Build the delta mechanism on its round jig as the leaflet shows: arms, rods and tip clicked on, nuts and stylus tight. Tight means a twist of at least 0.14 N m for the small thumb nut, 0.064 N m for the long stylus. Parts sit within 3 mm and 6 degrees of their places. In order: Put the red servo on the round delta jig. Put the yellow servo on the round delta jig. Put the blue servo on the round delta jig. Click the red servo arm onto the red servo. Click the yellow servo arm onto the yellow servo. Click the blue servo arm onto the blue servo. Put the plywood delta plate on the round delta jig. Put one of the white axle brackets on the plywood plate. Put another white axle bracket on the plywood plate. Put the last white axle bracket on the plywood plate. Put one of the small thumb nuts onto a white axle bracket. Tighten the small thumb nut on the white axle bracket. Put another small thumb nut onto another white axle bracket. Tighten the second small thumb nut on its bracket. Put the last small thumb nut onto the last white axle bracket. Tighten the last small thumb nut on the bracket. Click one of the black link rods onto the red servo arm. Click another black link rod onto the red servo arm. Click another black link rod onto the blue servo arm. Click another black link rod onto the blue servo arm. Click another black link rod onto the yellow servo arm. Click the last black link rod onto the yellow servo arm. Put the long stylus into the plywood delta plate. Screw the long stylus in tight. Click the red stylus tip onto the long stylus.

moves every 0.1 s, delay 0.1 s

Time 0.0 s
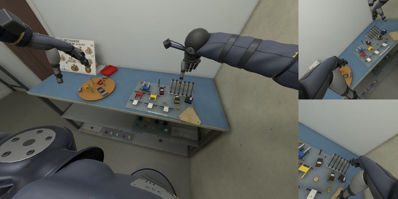C548 R542579365500600500541500591096t515488623i521606624m504606625r487607622l472604602e588530284 L427553334500600500459500409096t515512623i521394624m504394625r487393622l472396602e368531254 E525548

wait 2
R497501500500500502500
R493503499500501506500e501501500
R488505499500502510500e502501499
R484505499500503514500e503500498
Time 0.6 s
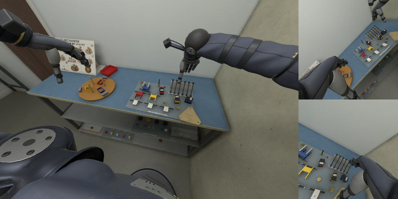C548 R540580365494600500542503591096t515488623i521606624m504606625r487607622l472604602e588531284 L427553334500600500459500409096t515512623i521394624m504394625r487393622l472396602e368531253 E525548

R480505498499504518500e503502499
R475505497498505522500e504503499
R471504497498507527500e506504498
R469500497497509531500e506504498
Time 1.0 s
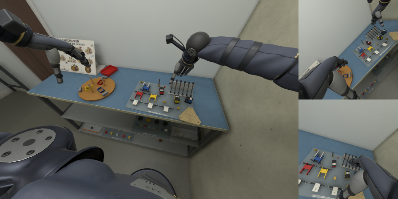C548 R529582364466594499545517587096t515488623i521606624m504606625r487607622l472604602e590531283 L427553334500600500459500409096t515512623i521394624m504394625r487393622l472396602e368532254 E525548

R467496497495512534500e506505498
R466491497493514537500e506504498
R467485499490516540500e507505497
R471479502488519544500e508505496
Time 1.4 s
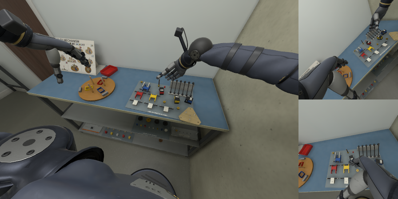C548 R512578363423564503544548576096t515488623i521606624m504606625r487607622l472604602e592533282 L427553334500600500459500409096t515512623i521394624m504394625r487393622l472396602e368532254 E525548

R476473505486522547500e508507497
R484469509483524548500e509507496
R494466513480525551500e509507496
R504466518477526553500e509507495
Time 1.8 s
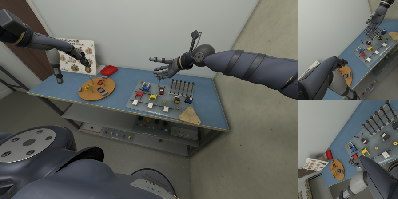C548 R502564367404503526516586548096t515488623i521606624m504606625r487607622l472604602e595535281 L427553334500600500459500409096t515512623i521394624m504394625r487393622l472396602e368532254 E525548

R511470521474526553500e505506498
R509476521472524550500
R504483519471521547500
R502490518471520545500
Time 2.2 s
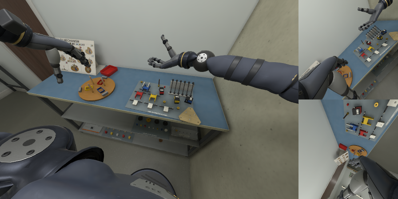C548 R507550378439459567457589516096t515488623i521606624m504606625r487607622l472604602e597537280 L427553334500600500459500409096t515512623i521394624m504394625r487393622l472396602e368531254 E525548

R504497517470520544500
R506505516469520544500
R509513514468521543500
R510522510468522541500
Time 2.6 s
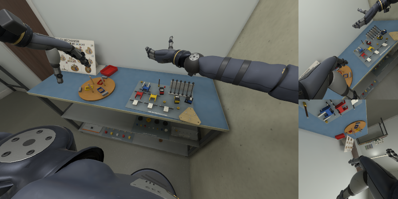C548 R511550387490474596412547504096t515488623i521606624m504606625r487607622l472604602e593537283 L427553334500600500459500409096t515512623i521394624m504394625r487393622l472396602e369531254 E525548

R509528506468522539500
R508533501469523537500
R509534497470525536500e491502505
R513532493471528536500e491497504
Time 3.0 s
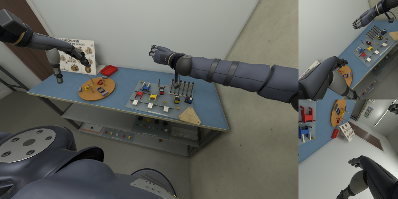C548 R516565389525526593404497526096t515488623i521606624m504606625r487607622l472604602e588538286 L427553334500600500459500409096t515512623i521394624m504394625r487393622l472396602e368531254 E525548

R522523492473533536500e495494501
R530513492476536536500e500496499
R533506491480537534500e502495498
R531504488483537530500e503495497
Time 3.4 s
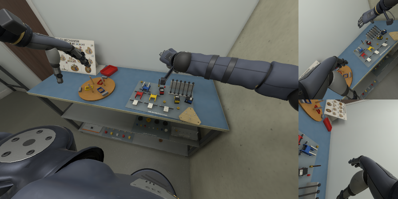C548 R527576384535574557439471574096t515488623i521606624m504606625r487607622l472604602e586537287 L427553334500600500459500409096t515512623i521394624m504394625r487393622l472396602e369531254 E525548

R525502485485535527500e502496498
R521502483487532524500e502495498
R517502483488529520500e502494497
R514501483489526517500e502497498
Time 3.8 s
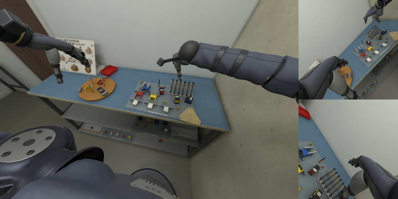C548 R537578376522595523495477597096t515488623i521606624m504606625r487607622l472604602e587535285 L427553334500600500459500409096t515512623i521394624m504394625r487393622l472396602e368531254 E525548

R511500484491522514500e502497498
R509500486492519511500e501498499
R506499488493516509500e500497499
R504500490495513507500
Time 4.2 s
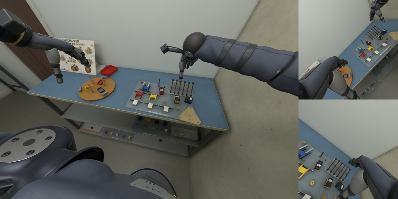C548 R541579369506600505530493595096t515488623i521606624m504606625r487607622l472604602e588534285 L427553334500600500459500409096t515512623i521394624m504394625r487393622l472396602e368532254 E525548

R504500493496509504500
R502500495497505503500
hold
hold
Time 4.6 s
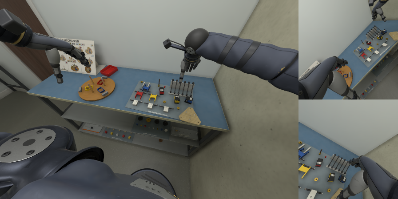C548 R542579366500600500541500591096t515488623i521606624m504606625r487607622l472604602e589533284 L427553334500600500459500409096t515512623i521394624m504394625r487393622l472396602e368531254 E525548

hold
R500497500e499495500 L500497500e500497500
R500490500e499489500 L500490500e500490500
R500481500e500483500 L500482499e500483500
R501475499e500478500 L501475499e500479501
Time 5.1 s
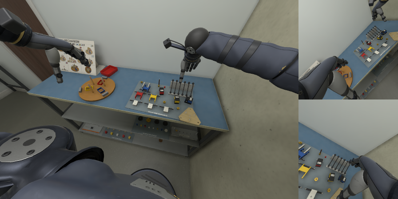C548 R542578366500600500541500591096t515488623i521606624m504606625r487607622l472604602e589533284 L427553334500600500459500409096t515512623i521394624m504394625r487393622l472396602e369531254 E525549

R501475499e499478500 L501475499e500479502
R500478500e499480500 L500478500e500480501
R500481500e499481501 L500480500e500481500
R500482500e500481500 L500482500e500481500
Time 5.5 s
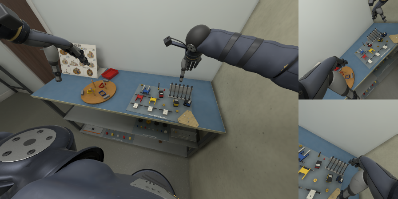C548 R542577366500600500541500591096t515488623i521606624m504606625r487607622l472604602e588532284 L427551334500600500459500409096t515512623i521394624m504394625r487393622l472396602e368531254 E525548

R500484500e500482500 L500484500e500481499
R500489500e500484501 L500488500e500483497
Re500492501
hold
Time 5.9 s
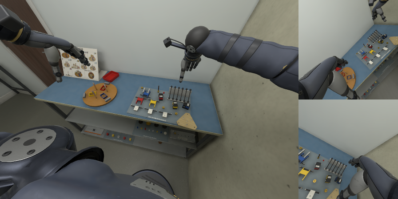C548 R542578366500600500541500591096t515488623i521606624m504606625r487607622l472604602e589533284 L427552334500600500459500409096t515512623i521394624m504394625r487393622l472396602e369531254 E525548

R500500500
hold
hold
B500500501
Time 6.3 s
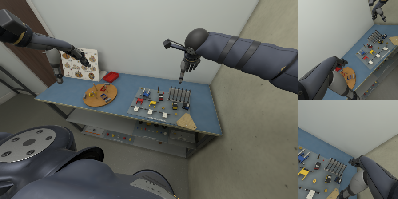C548 R542579366500600500541500591096t515488623i521606624m504606625r487607622l472604602e589533284 L427553334500600500459500409096t515512623i521394624m504394625r487393622l472396602e368531253 E525548

B500500505
B500500513
B500500522
B500500529
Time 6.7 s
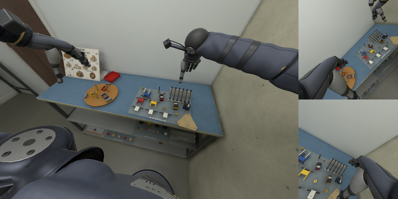C548 R542579366500600500541500591096t515488623i521606624m504606625r487607622l472604602e588533284 L427553334500600500459500409096t515512623i521394624m504394625r487393622l472396602e368531253 E525548

L498500499 B500500536
B500500542
R499500500 B500500549
R499500500 B500500555
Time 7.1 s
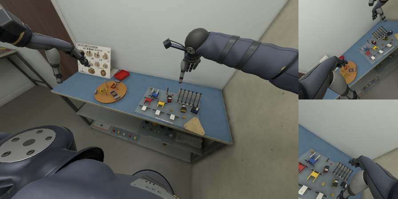C548 R542579366500600500541500591096t515488623i521606624m504606625r487607622l472604602e589533284 L427553334500600500459500409096t515512623i521394624m504394625r487393622l472396602e368531253 E525548

B500500561
L499500499 B500500566
B500500570
R499499499 B500500574
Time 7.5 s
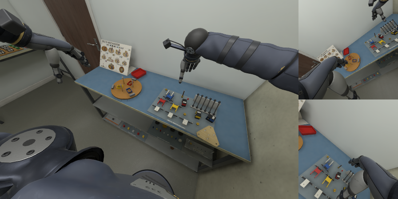C548 R542579366500600500541500591096t515488623i521606624m504606625r487607622l472604602e588533284 L426553333500600500459500409096t515512623i521394624m504394625r487393622l472396602e368531253 E525548

B500500577
B500500580
B500500582
B500500583
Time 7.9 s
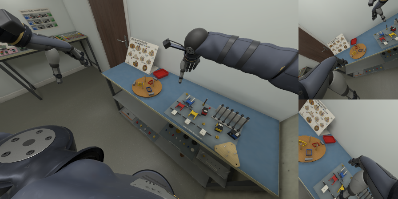C548 R541579366500600500541500591096t515488623i521606624m504606625r487607622l472604602e588533284 L426553333500600500459500409096t515512623i521394624m504394625r487393622l472396602e368531253 E525548

B500500584
R500500500 B500500584
B500500583
B500500581
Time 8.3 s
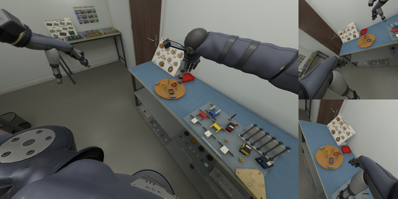C548 R541579366500600500541500591096t515488623i521606624m504606625r487607622l472604602e588533284 L426553333500600500459500409096t515512623i521394624m504394625r487393622l472396602e369531253 E525548

B500500579
B500500576
B500500572
B500500567
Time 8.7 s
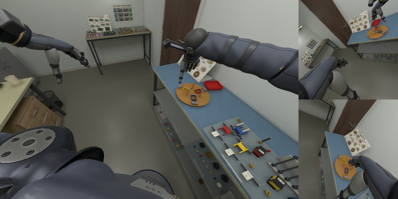C548 R541579366500600500541500591096t515488623i521606624m504606625r487607622l472604602e588533284 L426553333500600500459500409096t515512623i521394624m504394625r487393622l472396602e369531253 E525548

B500500562
R501499499 B500500557
B500500552
B500500545
